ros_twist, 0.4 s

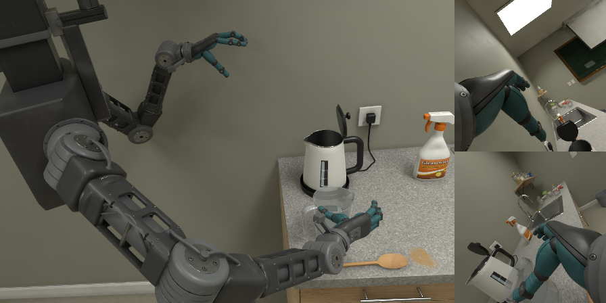R 643 -332 196, 40 89 -24, 91 -41 1, 96, tips 15 -24 116, 21 118 117, 4 118 118, -13 119 114. L 532 107 523, 71 -41 -57, -49 29 -82, 96, tips 15 12 123, 21 -106 124, 4 -106 125, -13 -107 122. Base. Camera 151 -905 890, 25 80 -55, 92 -37 -13

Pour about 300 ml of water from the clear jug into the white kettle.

right_twist: {linear: {x: 0.015, y: 0.020, z: -0.191}, angular: {x: 0.13, y: -0.05, z: 0.22}}
right_gripper: {position: 0.096}
right_thumb: {thumb_x: 0.000, thumb_y: 0.000, thumb_z: 0.000}
right_index: {index_x: 0.000, index_y: 0.000, index_z: 0.000}
right_middle: {middle_x: 0.000, middle_y: 0.000, middle_z: 0.000}
right_ring: {ring_x: 0.000, ring_y: 0.000, ring_z: 0.000}
left_twist: {linear: {x: 0.000, y: 0.000, z: 0.000}, angular: {x: 0.00, y: 0.00, z: 0.00}}
left_gripper: {position: 0.096}
left_thumb: {thumb_x: 0.000, thumb_y: 0.000, thumb_z: 0.000}
left_index: {index_x: 0.000, index_y: 0.000, index_z: 0.000}
left_middle: {middle_x: 0.000, middle_y: 0.000, middle_z: 0.000}
left_ring: {ring_x: 0.000, ring_y: 0.000, ring_z: 0.000}
cmd_vel: {linear: {x: 0.000, y: 0.000}, angular: {z: 0.000}}
